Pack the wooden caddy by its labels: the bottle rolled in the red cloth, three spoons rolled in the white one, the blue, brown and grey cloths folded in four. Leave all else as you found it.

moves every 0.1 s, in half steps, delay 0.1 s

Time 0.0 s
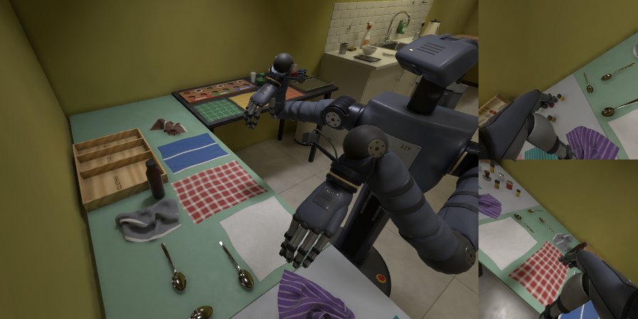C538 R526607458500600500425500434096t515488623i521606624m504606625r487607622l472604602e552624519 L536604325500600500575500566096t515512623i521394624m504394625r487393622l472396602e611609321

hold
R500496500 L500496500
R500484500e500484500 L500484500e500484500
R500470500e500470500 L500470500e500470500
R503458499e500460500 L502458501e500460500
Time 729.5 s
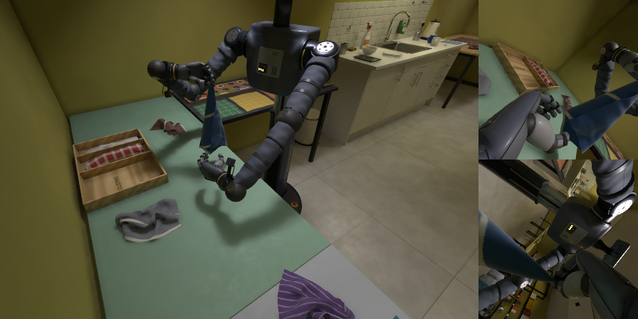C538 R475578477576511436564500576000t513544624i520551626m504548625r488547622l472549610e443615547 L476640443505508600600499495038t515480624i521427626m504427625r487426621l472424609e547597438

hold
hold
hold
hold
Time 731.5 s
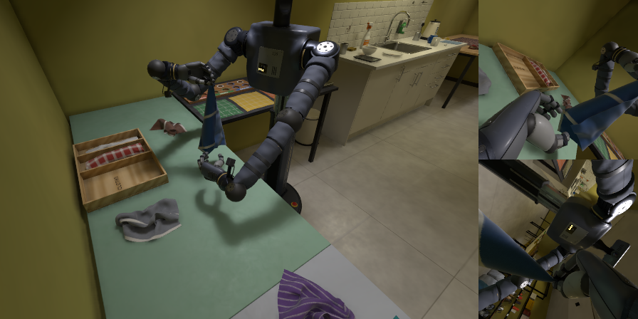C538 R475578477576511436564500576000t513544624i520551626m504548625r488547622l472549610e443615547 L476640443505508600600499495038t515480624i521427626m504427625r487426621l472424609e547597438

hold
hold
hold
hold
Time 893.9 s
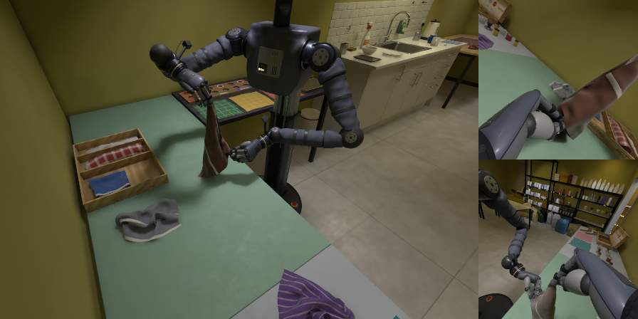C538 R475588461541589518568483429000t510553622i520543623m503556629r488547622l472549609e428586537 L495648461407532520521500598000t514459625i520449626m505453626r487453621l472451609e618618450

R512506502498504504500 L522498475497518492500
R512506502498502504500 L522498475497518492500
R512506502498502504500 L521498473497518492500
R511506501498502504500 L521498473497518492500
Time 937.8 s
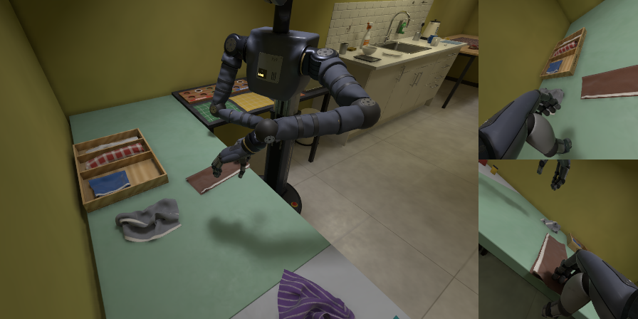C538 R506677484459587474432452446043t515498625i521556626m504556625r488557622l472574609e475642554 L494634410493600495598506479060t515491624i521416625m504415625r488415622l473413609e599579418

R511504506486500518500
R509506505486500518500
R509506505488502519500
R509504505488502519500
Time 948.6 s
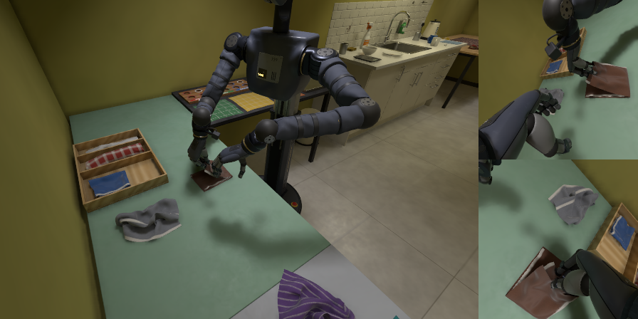C538 R467659452537588530432548445000t515542626i523555627m503550627r488547621l472549610e460625529 L494634411493600495598506479060t515491624i521416625m504415625r488415622l473413609e599579418

R487516491503502495500e488486494
R492512494502502496500e490490497
R495510497502500496500e490490497
hold
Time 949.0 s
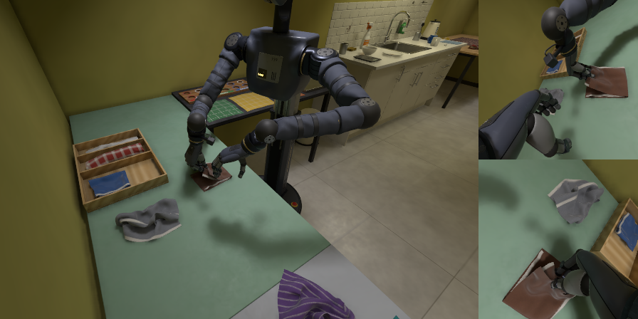C538 R465662450540586532433551446000t515542626i523555627m503550627r488547621l472549610e457622528 L494634410493600495598506479060t515491624i521416625m504415625r488415622l473413609e599579418

R498500499
hold
hold
R498502499
R495506497501500498500e490492497
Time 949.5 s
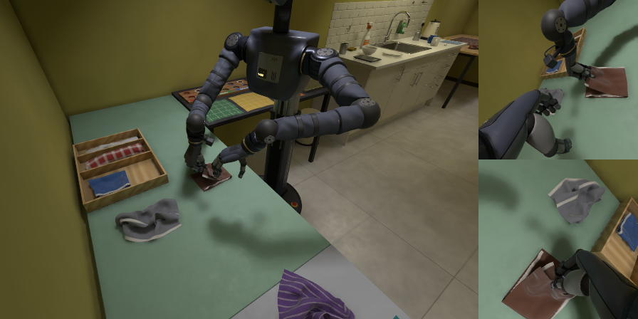C538 R465663450540586532433552446000t515542626i523555627m503550627r488547621l472549610e457622528 L494634410493600495598506479060t515491624i521416625m504415625r488415622l473413609e599579418

R494510495504500497500e488486494
R490514493504500497500e490486493
R490514493502500496500
R491514495502500496500
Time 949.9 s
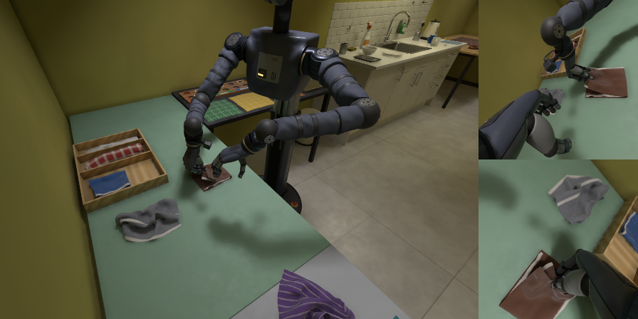C538 R463665449542584534435554447000t515542626i523555627m503550627r488547621l472549610e455619526 L494634410493600495598506479060t515491624i521416625m504415625r488415622l473413609e599579418

R492514494502500496500
R492514494
R494514495501500498500
R495512497
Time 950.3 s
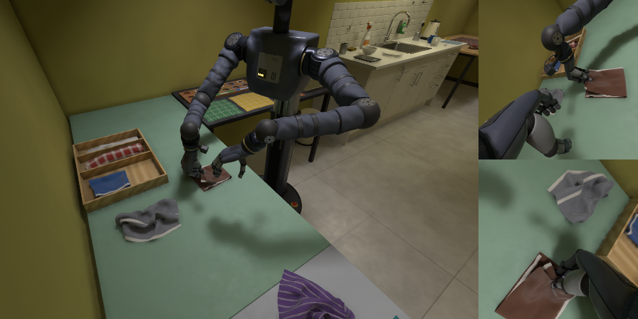C538 R462669447544583535436556448000t515542626i523555627m503550627r488547621l472549610e456618524 L494634410493600495598506479060t515491624i521416625m504415625r488415622l473413609e599579418

R496508498
R498506499
hold
hold
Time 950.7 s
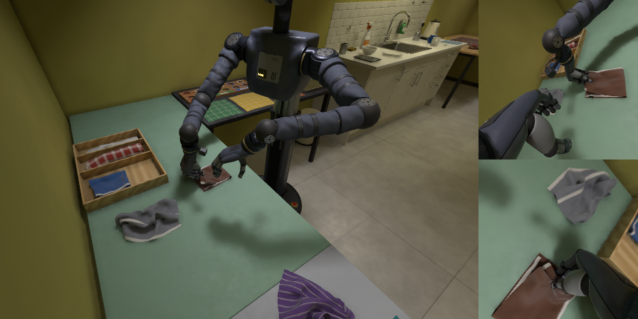C538 R461670447544582535436557448000t515542626i523555627m503550627r488547621l472549610e456618524 L494634410493600495598506479060t515491624i521416625m504415625r488415622l473413609e599579418

R500500500
hold
R498500499
R496500498503500499500t501517494i498491496m502497497r499505501l499505500
R494500495t500499498i498503499m501508498r500511501l499514501
R492500494t500486499i498510499m501515500r500514500l500518500
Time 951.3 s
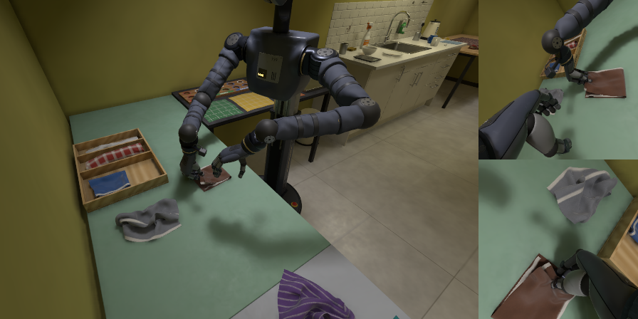C538 R460670447544582536436557449000t515542625i522557626m504553626r487552622l471554610e456618523 L494634410493600495598506479060t515491624i521416625m504415625r488415622l473413609e599579418

R494500495500502500500t500484499i499511499m500513499r500515500l501514500
R493500496t500486499m500509499r500509500l501507499
R493500496t500494500i500503500m500503499r500505500l501503499
R496500495501500498500t500499500r500502500
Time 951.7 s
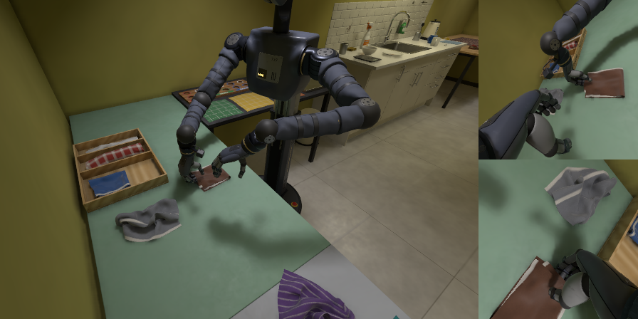C538 R459670445545582536436557449025t515527624i521567625m504566625r487566622l472568609e456617522 L494634410493600495598506479060t515491624i521416625m504415625r488415622l473413609e599579418

hold
hold
R501500503
hold
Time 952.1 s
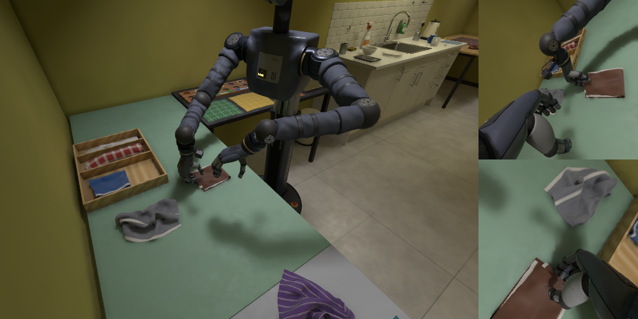C538 R459670445545581537436558450024t515527624i521567626m504567625r487567622l473569609e457616521 L494634410493600495598506479060t515491624i521416625m504415625r488415622l473413609e599579418

hold
R498500499t500499500r500501500l500501500
R494500495499500502500t500495500i500505500m500505500r500505500l500505500
R488498489495500504500
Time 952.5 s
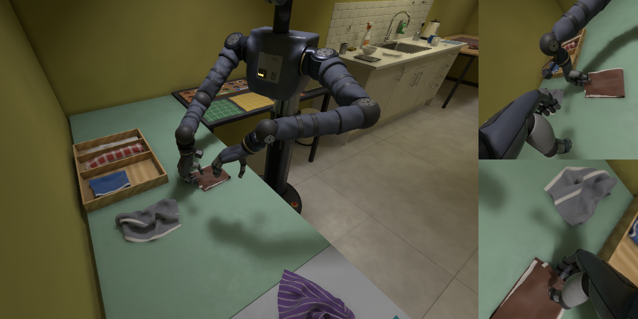C538 R458670444545582536436557449029t515525624i521569626m504569625r487570622l473572609e457616521 L494634410493600495598506479060t515491624i521416625m504415625r488415622l473413609e599579418

R481496485495498506500
R476492485494498508500
R480486487490500511500
R485482490488500514500
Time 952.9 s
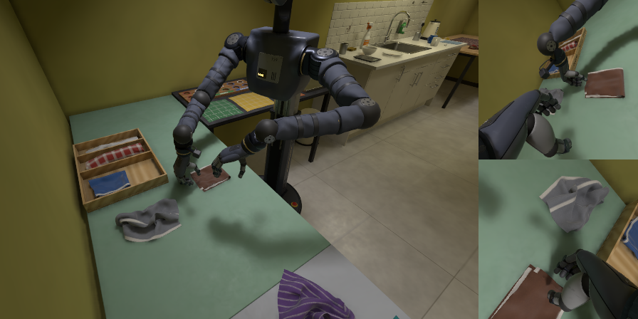C538 R453668441538587531432549445034t515523624i521571626m504571625r487572622l473573609e455615520 L494634410493600495598506479060t515491624i521416625m504415625r488415622l473413609e599579418

R490478493487500516500
R496472495486500518500
R499472502486500518500
R503474506487500516500
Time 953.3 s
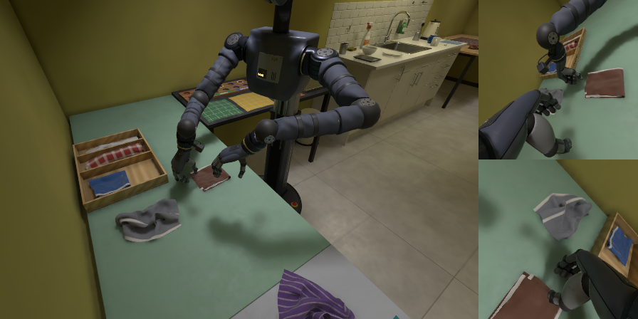C538 R452663440528593523427536441034t515523624i521571626m504571625r487572622l473573609e453616525 L494634410493600495598506479060t515491624i521416625m504415625r488415622l473413609e599579418

R508474511487502516500
R513474514487502516500
R515476519487502516500
R517480520489502512500e489508526
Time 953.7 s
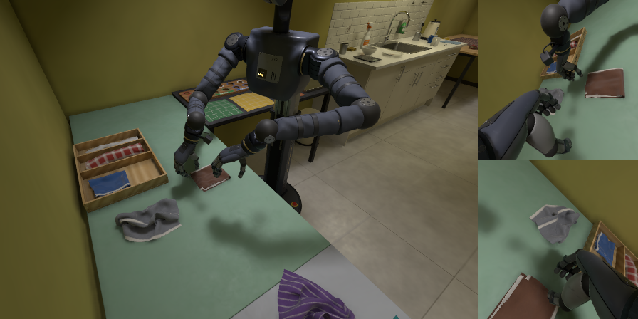C538 R454658443516598512423520439034t515523624i521571626m504571625r487572622l473573609e451619531 L494634410493600495598506479060t515491624i521416625m504415625r488415622l473413609e599579418

R514486516493500510500
R510490512496500507500
hold
R502498501500500500500
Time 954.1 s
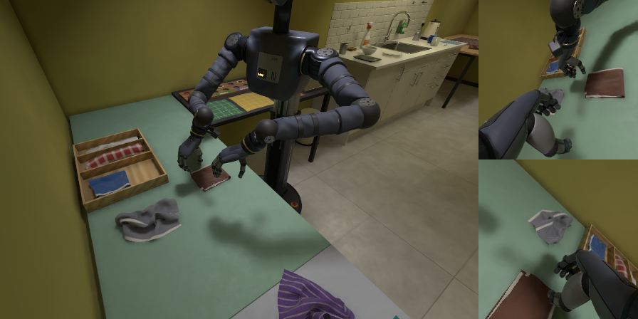C538 R456656445511599508422514439034t515523624i521571626m504571625r487572622l473573609e450620534 L494634411493600495598506479060t515491624i521416625m504415625r488415622l473413609e599579418

hold
hold
R511502508t500496500i500503500m500504500r500504500l500504500
R525504517499502502500t500488500i500512500m500512500r500512500l500510500
R535508527498504504500t500480500i500520500m500519500r501515500l500519499
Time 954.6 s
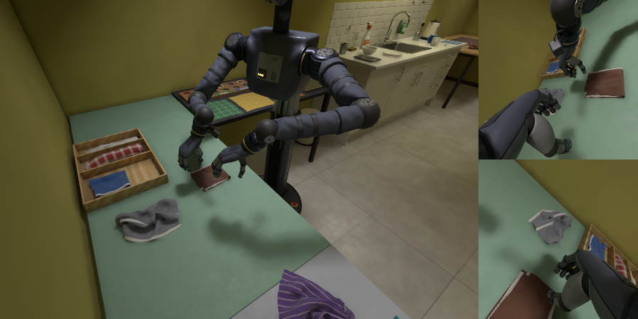C538 R457656446511599508422514439038t515521624i521573626m504574625r487574622l472576609e450621535 L494634410493600495598506479060t515491624i521416625m504415625r488415622l473413609e599579418

R546512533496504503500t500481500i500519500m500518500r500516500l500518498
R551516536495502504500r500512500
R549518535497504505500
R548522534498504504500
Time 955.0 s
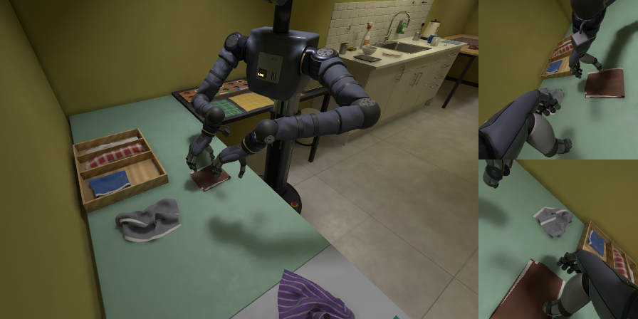C538 R467659453507600505420509441079t515500624i521594626m504594625r487593622l473594607e454627540 L494634410493600495598506479060t515491624i521416625m504415625r488415622l473413609e599579418

R546526533499502502500e515518519
R542528528499502502500
R534526522498502504500
R527520518
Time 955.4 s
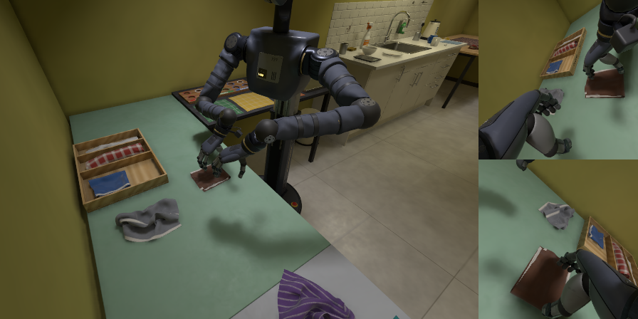C538 R477664460505600503418506443080t515499624i521594626m504594625r487594622l473594607e458631544 L494634410493600495598506479060t515491624i521416625m504415625r488415622l473413609e599579418

R517514511
R508508506500500500500
hold
R500500500
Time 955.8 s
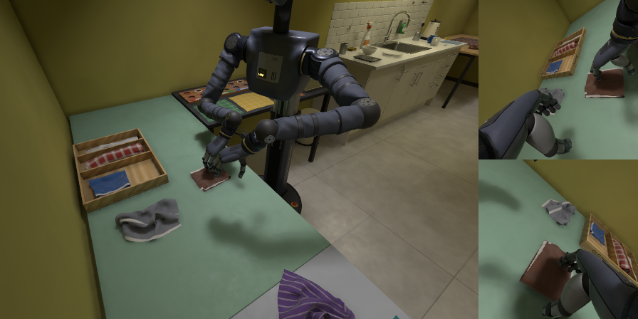C538 R480667462505600503418505443080t515499624i521594626m504594625r487594622l473594607e459632545 L494634410493600495598506479060t515491624i521416625m504415625r488415622l473413609e599579418

hold
R500500500t500498500i500497500m500493500r500494500l499498501
Ri500491501m500492500r499491500l496498501
Rt500499500i502493501m499496502r497493501
Ri503496501m499496502r497495501l497499501
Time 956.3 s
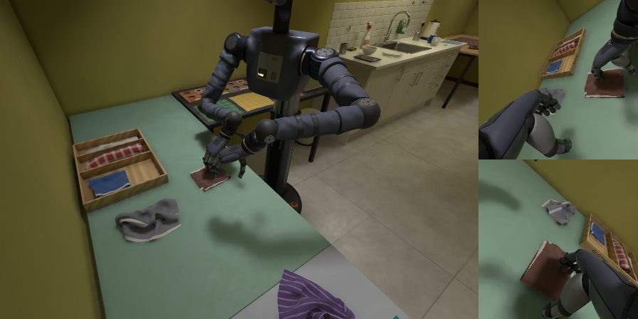C538 R480667462505600503418505443075t515497624i522587627m503588626r485586623l469591609e459632545 L494634410493600495598506479060t515491624i521416625m504415625r488415622l473413609e599579418

Ri502496501m499496502r498495501l498500500
Ri500496501m500496502r500494501l499500500
Ri500495501m500496501r500494501l500498501
Ri499494501m500495501r501494500
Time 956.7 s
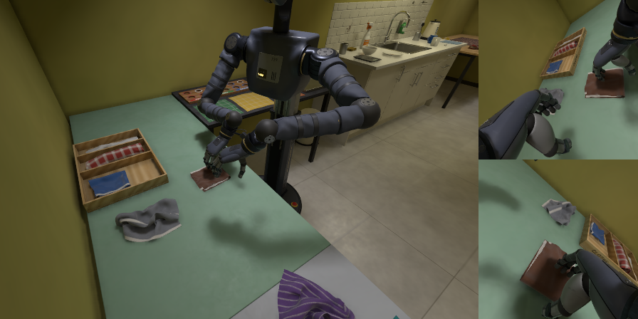C538 R480667462505600503418505443070t515498624i523583628m503583628r485580624l468591609e459632545 L494634410493600495598506479060t515491624i521416625m504415625r488415622l473413609e599579418

Ri499493500m500494500r501494500l500499500
Ri499492500m500494500r501494500l500501500
Ri500492500m500493500r501494500l499503499
Ri500493500m500494500r501494500l499503499
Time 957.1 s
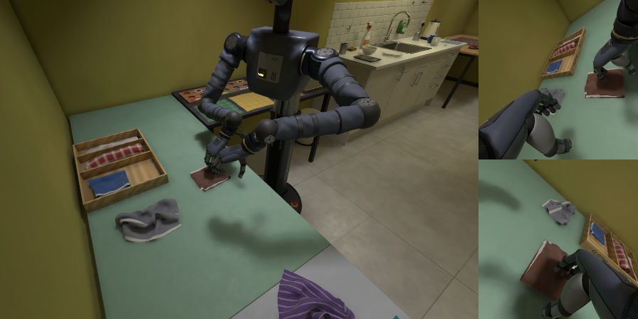C538 R480667462505600503418505443062t515498624i522574628m503576629r486572624l468589609e459632545 L494634410493600495598506479060t515491624i521416625m504415625r488415622l473413609e599579418

Ri499493499m500493499r501494500
Ri499492499m501493499r500494499
R500504500i499493499m501493499r500493499
R500508500i500494499m501494499r501494499
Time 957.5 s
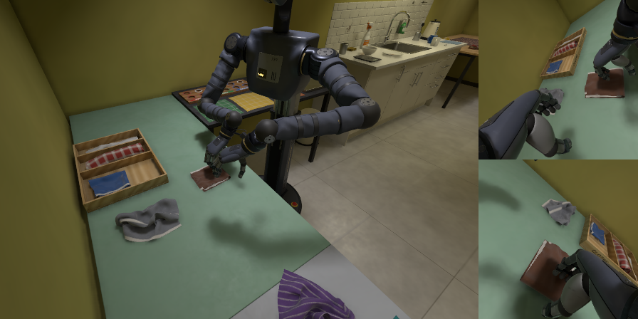C538 R480667462505600503418505443053t515498624i521564627m504567628r486565623l468590609e459632545 L494634410493600495598506479060t515491624i521416625m504415625r488415622l473413609e599579418

R500512500i500493499m500494499r501494499
R500514500i500494499m500494499r501494499
R502514501i499495499m500494499
R502514501m500495499
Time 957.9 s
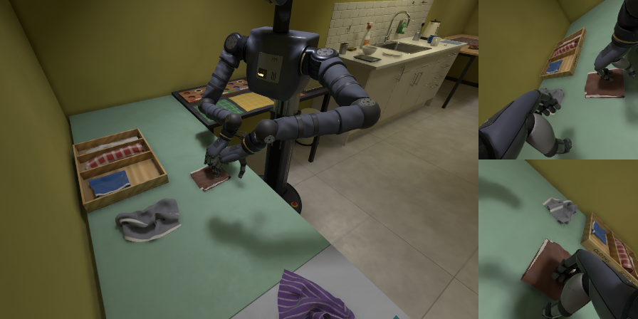C538 R480671462505600503418505443044t515498624i521556626m504558626r487557622l468590609e460633546 L494634410493600495598506479060t515491624i521416625m504415625r488415622l473413609e599579418

R500516500
R500516500m500498499
R500514500
R499512502
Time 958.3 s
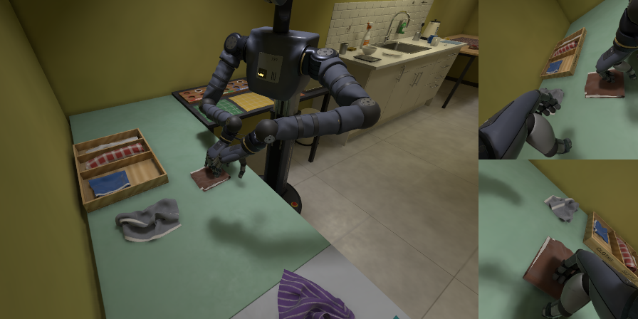C538 R480674462505600503418506443043t515498624i521556626m504556625r488556622l468590609e460634546 L494634410493600495598506479060t515491624i521416625m504415625r488415622l473413609e599579418

R499508502
R500506500
hold
hold
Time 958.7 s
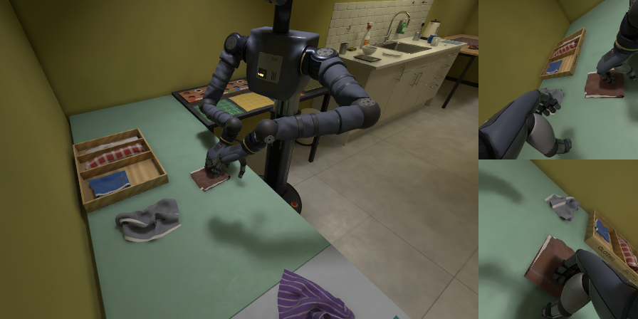C538 R480675462505600503418505443043t515498624i521556626m504556625r488556622l468590609e461634547 L494634410493600495598506479060t515491624i521416625m504415625r488415622l473413609e599579418

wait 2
R500502500
R500504500
R500504500
R500506500
hold
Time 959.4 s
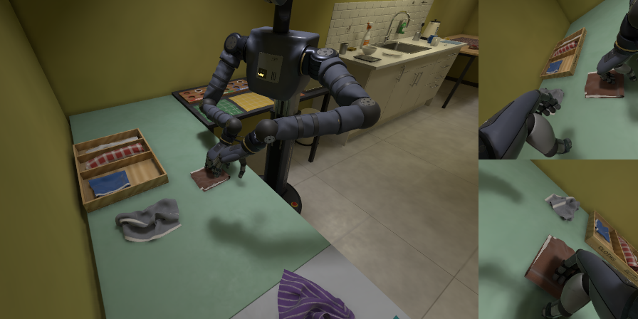C538 R480675462505600503418505443042t515498624i520555625m504555625r488556622l468590609e461634547 L494634411493600495598506479060t515491624i521416625m504415625r488415622l473413609e599579418

hold
hold
R504504505
R511504508500500500500
R519504515
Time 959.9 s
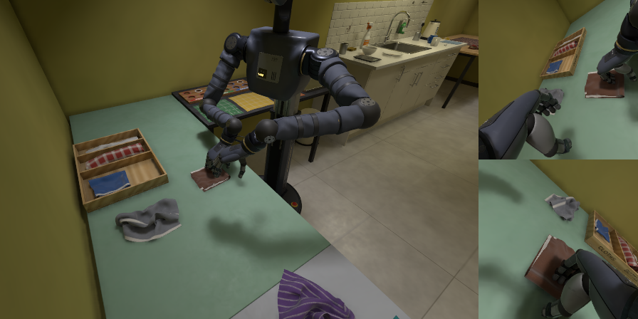C538 R481675463504600502418505443042t515498624i520555625m504555625r488556622l468590609e461634547 L494634410493600495598506479060t515491624i521416625m504415625r488415622l473413609e599579418

R526504520499500502500
R529506522
R529506522
R529506522502500501500
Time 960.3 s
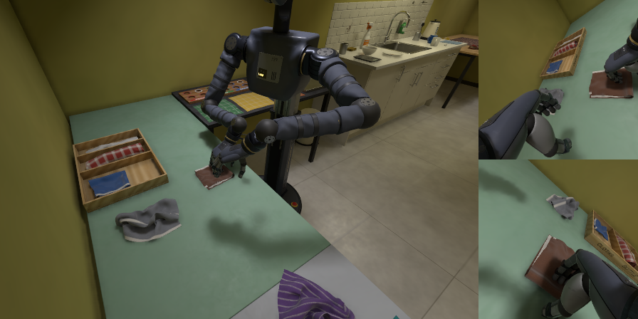C538 R486676467503600501418503443042t515498624i521555625m504555625r488556622l468590609e463636550 L494634411493600495598506479060t515491624i521416625m504415625r488415622l473413609e599579418

R527506521501500503500
R527506521
R527506521
R526506520500498500500
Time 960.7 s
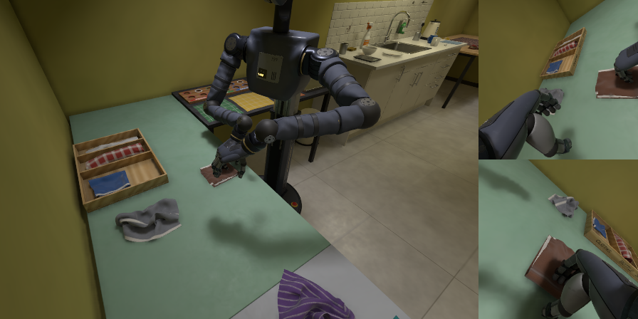C538 R492676471502600500418502443042t515498624i521555625m504555625r488556622l468590609e466638551 L494634411493600495598506479060t515491624i521416625m504415625r488415622l473413609e599579418

R522506518499498502500
R522506518501500503500
R523506517
R521506516
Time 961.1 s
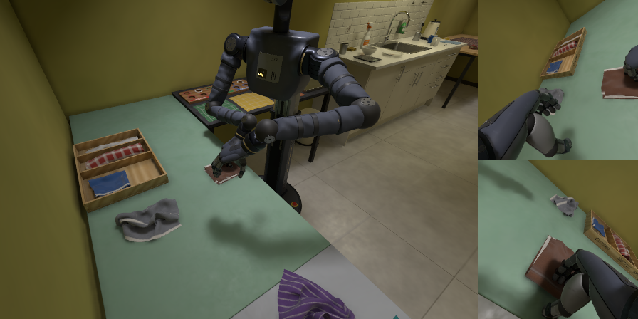C538 R496676474500600500418500443042t515498624i521555625m504555625r488556622l468590609e469639553 L494634411493600495598506479060t515491624i521416625m504415625r488415622l473413609e599579418

R518506516500500500500
R518506516499500502500
R519506515
R518506514
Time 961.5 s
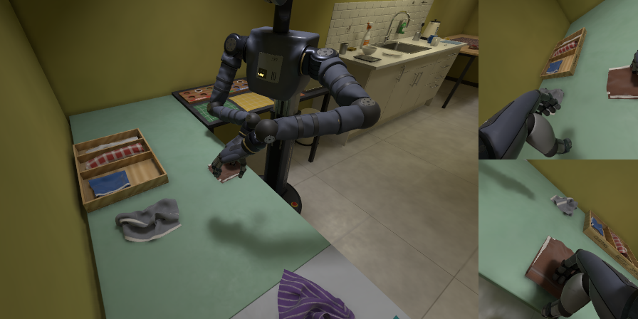C538 R500676477499600499418499443042t515498624i521555625m504555625r488556622l468590609e471640554 L494634411493600495598506479060t515491624i521416625m504415625r488415622l473413609e599579418

R516504513501500503500
R514504512
R512504511
R511504510499500502500
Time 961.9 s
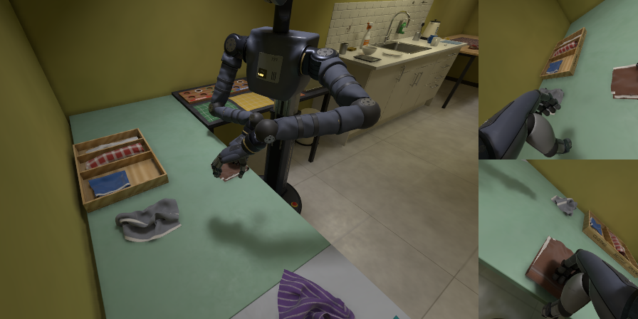C538 R503676479498600499418497443043t515498624i521555625m504555625r488556622l468590609e472641555 L494634410493600495598506479060t515491624i521416625m504415625r488415622l473413609e599579418

R511506510
R511506508497500505500
R511506508493500514500
R511506510490500520500
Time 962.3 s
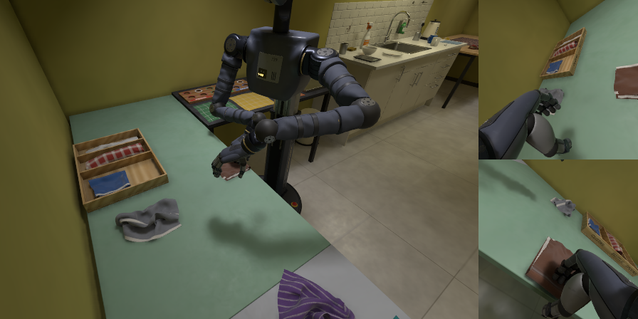C538 R505676480490599493418488444043t515498624i521556626m504556625r488556622l468590609e474642555 L494634410493600495598506479060t515491624i521416625m504415625r488415622l473413609e599579418

R509506509488500519500
R510506507488500519500
R510506507488500519500
R508506506488498519500
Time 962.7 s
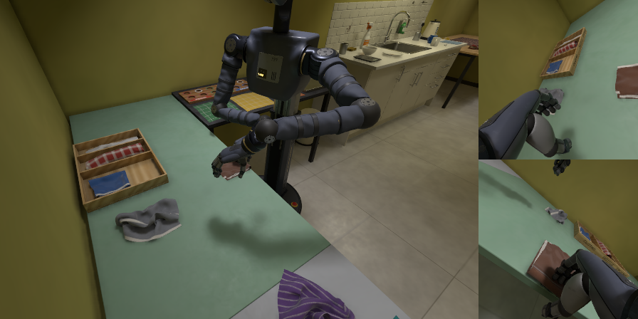C538 R506676481477596485421473445043t515498624i521556626m504556625r488556622l468590609e476643555 L494634411493600495598506479060t515491624i521416625m504415625r488415622l473413609e599579418

R508506506490500520500
R508506506490500520500
R508506506488500519500
R508506506488500519500
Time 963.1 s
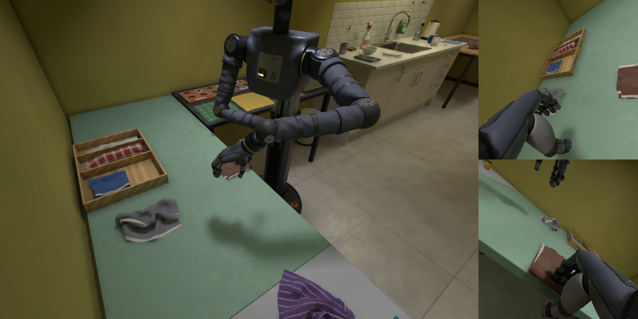C538 R507677482464590477426457448043t515498624i521556626m504556625r488556622l468590609e479643555 L494634410493600495598506479060t515491624i521416625m504415625r488415622l473413609e599579418

R508506506488500519500
R508506506488500519500
R508506506488500519500
R508506506488500519500
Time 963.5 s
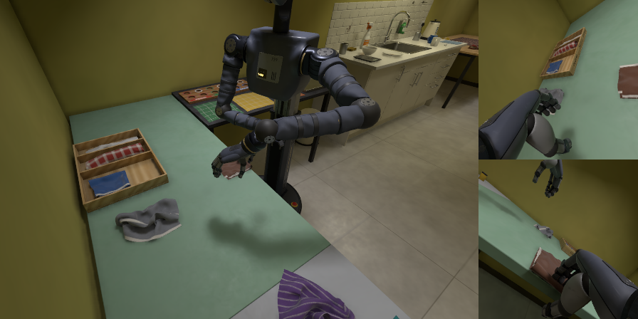C538 R509677483450580468434441454043t515498624i521556626m504556625r488556622l468590609e482644554 L494634410493600495598506479060t515491624i521416625m504415625r488415622l473413609e599579418

R508506506487500520500
R506506505488500519500
R506506505490500515500
R504506505492500511500
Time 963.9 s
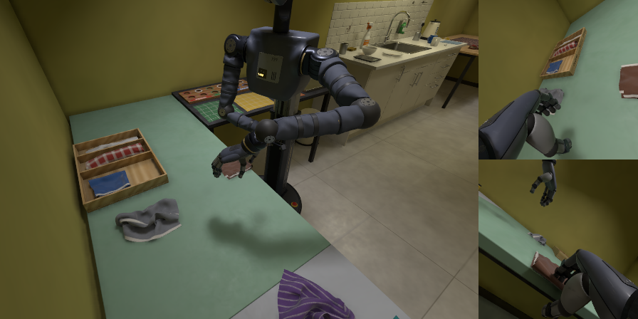C538 R510678484441571462442430459044t515498624i521557626m504557625r488556622l468590609e486644554 L494634410493600495598506479060t515491624i521416625m504415625r488415622l473413609e599579418

R503506504495500509500
R502504501497500505500
hold
hold
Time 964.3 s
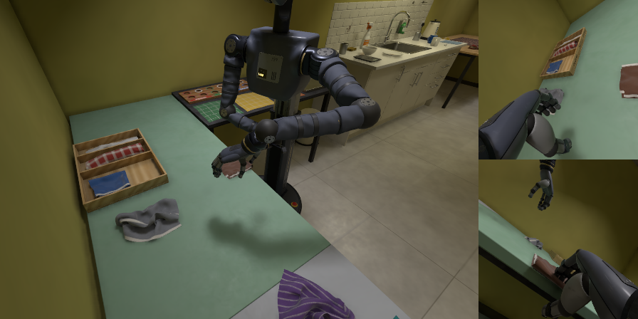C538 R510678484437567460446426461044t515498624i521557626m504557626r488556622l468590609e487645553 L494634410493600495598506479060t515491624i521416625m504415625r488415622l473413609e599579418

Rt501510500e503504511
Rt503521501
hold
Rt502517500
